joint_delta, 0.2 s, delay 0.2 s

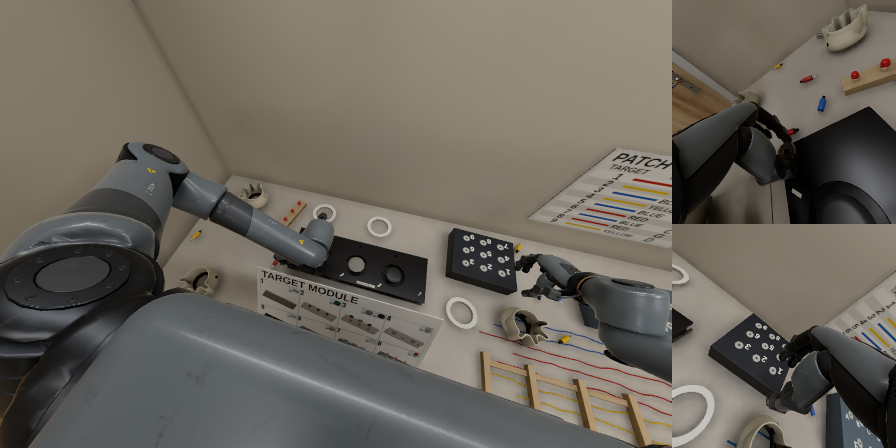R joints 37 104 -89 118 -2 -17 101, 450 -399 177, 0 1 -100, 100 2 0, 52, tips 17 12 124, 27 81 124, 6 81 125, -13 40 67. L joints 57 54 -106 115 55 -91 -172, 371 253 61, 0 0 -100, 20 -98 0, 15, tips 15 -24 123, 25 -67 125, 6 -45 64, -14 -43 56. Torso joints 815. Base. Head 17 57. Camera 115 20 756, 52 16 -84, 29 -96 0

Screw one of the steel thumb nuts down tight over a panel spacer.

R501499499500502499498499t500500500i500500500m500500500r500500500 L580488383525452554478486t503493499i499509498m500500500r500500500 B500500500
